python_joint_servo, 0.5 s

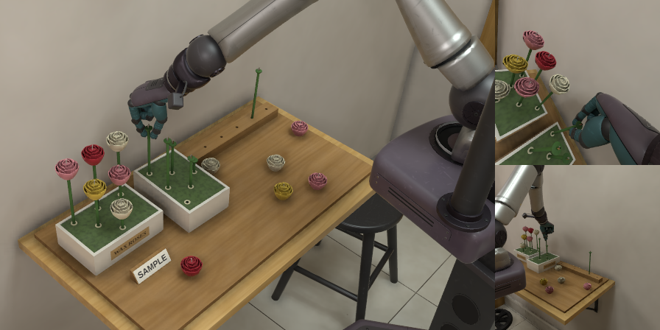R joints -27 48 23 88 -74 19 63, 516 425 964, 5 -3 -100, 77 64 2, 0, tips 15 36 125, 16 56 126, 7 44 67, -10 42 59, -22 41 53. Torso joints 757. Base. Camera -476 985 1848, 58 -49 -65, -59 -80 7
arm.servo_j([-0.477, 0.846, 0.407, 1.539, -1.291, 0.331, 1.093])
arm.gripper.move(0.000)
arm.move_thumb(0.015, 0.036, 0.125)
arm.move_index(0.016, 0.056, 0.126)
arm.move_middle(0.007, 0.044, 0.067)
arm.move_ring(-0.010, 0.042, 0.059)
arm.move_little(-0.022, 0.041, 0.053)
torso.move(0.757)
base.move(0.000, 0.000, 0.000)

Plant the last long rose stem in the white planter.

arm.servo_j([-0.484, 0.845, 0.399, 1.541, -1.298, 0.327, 1.106])
arm.gripper.move(0.015)
arm.move_thumb(0.015, 0.025, 0.125)
arm.move_index(0.015, 0.068, 0.125)
arm.move_middle(0.007, 0.044, 0.070)
arm.move_ring(-0.010, 0.039, 0.064)
arm.move_little(-0.022, 0.041, 0.057)
